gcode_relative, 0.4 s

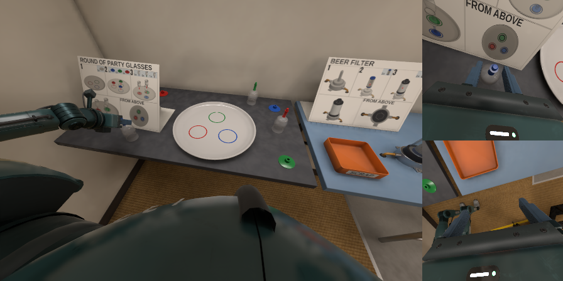R 416 -515 232, 0 0 -100, 0 -100 0, 110. L 461 490 100, 70 6 -71, 9 -100 0, 44. Base. Camera 105 18 503, 64 15 -76, 23 -97 0

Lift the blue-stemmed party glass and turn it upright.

T2 G91 G1 X0.0 Y0.0 Z0.0 A0.0 B0.0 C0.0 S3.1
